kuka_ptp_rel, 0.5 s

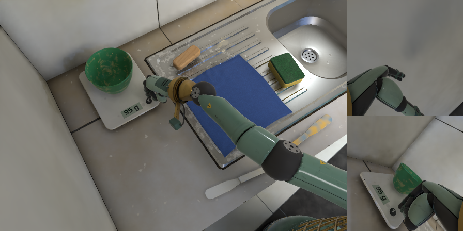R joints 107 48 -69 46 -78 28 132, 313 -711 850, 20 -27 -94, 32 -89 33, 0, tips 18 37 67, 15 39 104, 5 36 62. L joints 137 -11 81 41 104 91 -129, 438 -48 1078, 0 0 -100, -100 0 0, 81, tips 13 10 103, 18 -89 104, 3 -89 105. Torso joints 561. Camera 436 -352 1519, -20 -37 -91, -86 52 -2

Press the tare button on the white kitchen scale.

R: PTP_REL {A1 -3.19, A2 1.69, A3 1.55, A4 -3.83, A5 -1.16, A6 -0.64, A7 3.02}
